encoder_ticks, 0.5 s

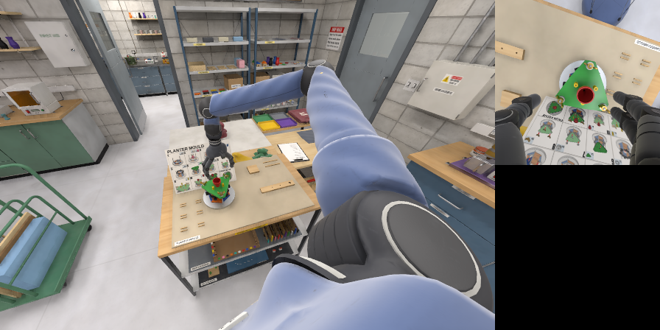R joints 104 53 -117 102 -73 5 58, 747 -406 1113, 0 -1 -100, 17 99 -1, 127, tips 0 -77 177, 15 73 178, -15 72 178. Torso joints 920. Base. Camera 121 -65 1745, 57 -50 -65, -66 -75 0
3232,2649,715,3209,1215,2100,2703,127,0,-77,177,15,73,178,-15,72,178,920,0,0,2048

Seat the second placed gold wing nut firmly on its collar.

3163,2649,727,3089,1246,2090,3033,91,0,-62,177,15,50,178,-15,49,178,918,0,0,2048
